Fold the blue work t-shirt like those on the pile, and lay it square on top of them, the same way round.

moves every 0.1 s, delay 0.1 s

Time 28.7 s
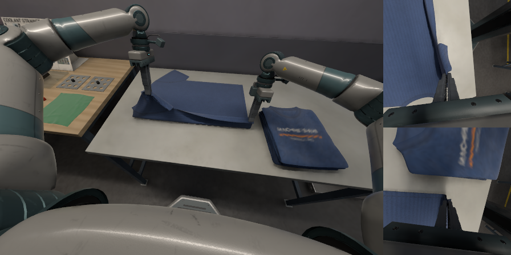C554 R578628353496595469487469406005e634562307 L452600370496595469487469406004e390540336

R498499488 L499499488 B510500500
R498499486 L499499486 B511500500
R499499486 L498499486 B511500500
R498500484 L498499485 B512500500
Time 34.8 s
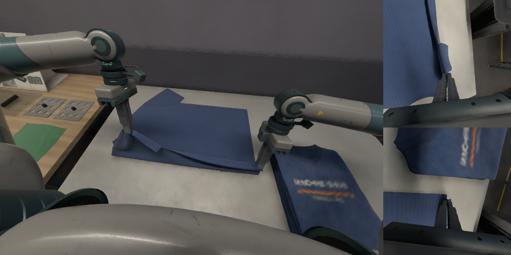C554 R570628294494592462487461409005e652565287 L445600319495592462487461409004e368542319

R501501507493500501500 L505506528494500501500
R501501507492500501500 L505507529493500501500
R501502507491500501500 L506509530493500501500
R501502508491500501500 L505511530493500501500e522506519
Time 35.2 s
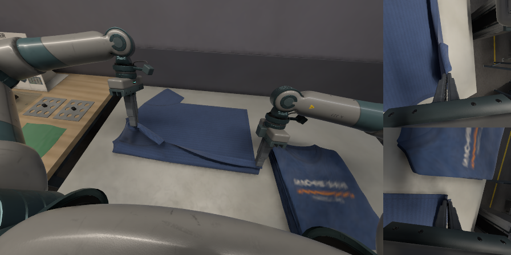C554 R571629297493588453487452413005e650566289 L447603329494588454488453412004e374544325

R501503508491500501500 L505514530493500501500
R501503508491500502500 L504517529492500502500
R502504507490500502500 L504519528492500502500
R501505507490500502500 L504521526492500502500e527506519
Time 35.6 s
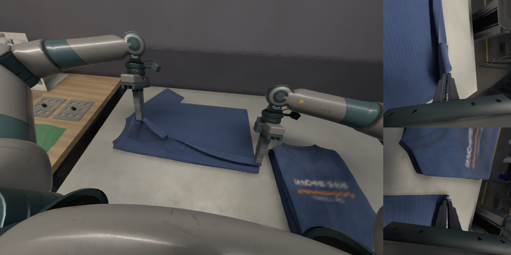C554 R571630300491582443488443419005e647568292 L449608340493583445489444418004e382547331

R501505506490500501500 L504523524493501501500e528504519
R501505505491500501500 L504524522493501501500e529505518
R501504504491500501500 L503524519493500501500e528507517
R501506503491499501500 L502525516493500501500e529508516
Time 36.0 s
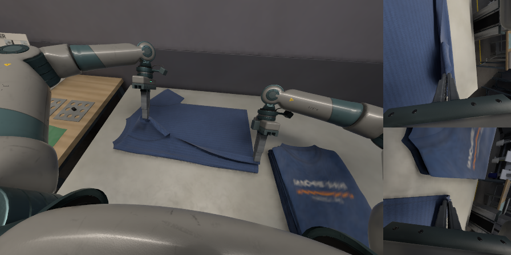C554 R571632302490574434489433426005e644572294 L450617348491577437489436424004e391550337

R501504504491500501500 L501524515493500501500e528509515
R500505503492500501500e490505511 L502525512493500501500e528514514
R499505502492500501500e490501511 L502524510493500501500e528514513
R499504501492500501500e490498512 L502522508494500501500e527511512
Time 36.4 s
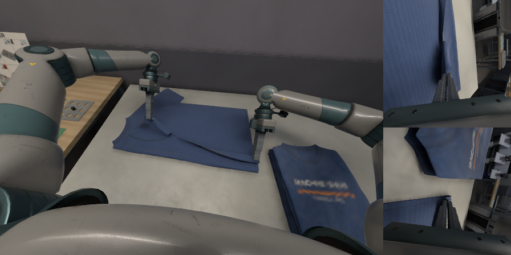C554 R571634304489567426490426434005e641573297 L451625352491571430490429430004e399553341

R499504501493500501500e490499511 L501521506495500501500e525511510
R500504501 L500520504497500501500e519511507
R501504501 L500518502
R500503500 L500515501
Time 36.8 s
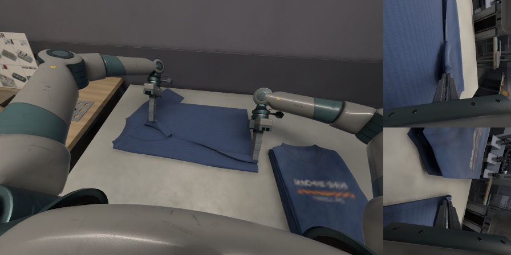C555 R571636304489562422491421439005e639573300 L451633355490567426491426434004e405557344

R500503499 L500513499500500500500
hold
L500503499
R500500499
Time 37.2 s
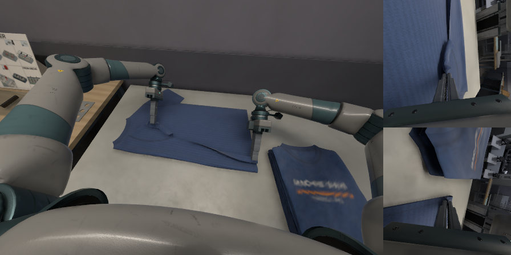C554 R571637304489562422491422439005e639574300 L451637355490567426491426434004e406559344

hold
hold
hold
hold
L499499499
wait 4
R499498498 L499494494501500500500
